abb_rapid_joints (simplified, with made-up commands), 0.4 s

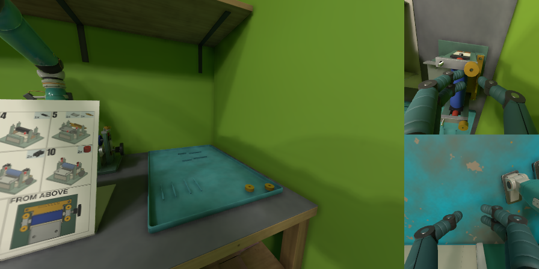R joints -1 34 -76 53 -31 -19 37, -82 -337 346, 0 0 -100, 34 94 0, 33, tips 0 -26 146, 12 24 147, -12 24 147. L joints 40 117 -91 43 -19 76 0, 154 822 972, 4 -2 -100, 28 96 -1, 23, tips 0 20 145, 12 -21 147, -12 -18 146. Torso joints 449. Base. Head 46 11. Camera 174 65 1045, 68 71 -19, 72 -70 0
T_ROB_R: MoveAbsJ [-1.2,34.0,-75.8,53.0,-30.7,-18.6,37.1], v10, fine, tool0;
T_ROB_R: g_MoveTo 32.7;
T_ROB_R: Set_thumb [0.0,-25.5,145.6];
T_ROB_R: Set_index [11.5,24.3,146.6];
T_ROB_R: Set_middle [-11.5,24.3,146.6];
T_ROB_L: MoveAbsJ [39.6,116.7,-90.6,43.2,-18.5,75.6,0.3], v10, fine, tool0;
T_ROB_L: g_MoveTo 22.5;
T_ROB_L: Set_thumb [0.0,19.9,145.3];
T_ROB_L: Set_index [11.5,-21.1,146.7];
T_ROB_L: Set_middle [-11.5,-18.3,146.3];
Set_torso [448.7];
Set_base [0.0,0.0,0.0];
Set_head [45.9,11.0];

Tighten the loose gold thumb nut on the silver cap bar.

T_ROB_R: MoveAbsJ [-1.5,33.8,-75.2,52.9,-31.7,-18.6,37.5], v10, fine, tool0;
T_ROB_R: g_MoveTo 33.2;
T_ROB_R: Set_thumb [0.0,-25.8,145.7];
T_ROB_R: Set_index [11.5,24.5,147.1];
T_ROB_R: Set_middle [-11.5,24.5,147.1];
T_ROB_L: MoveAbsJ [38.9,117.0,-93.0,43.0,-18.5,74.9,-1.8], v40, fine, tool0;
T_ROB_L: g_MoveTo 35.6;
T_ROB_L: Set_thumb [0.0,26.0,145.4];
T_ROB_L: Set_index [11.5,-28.7,146.6];
T_ROB_L: Set_middle [-11.5,-24.5,146.4];
Set_base [0.0,-0.2,0.0];
Set_head [45.9,10.9];
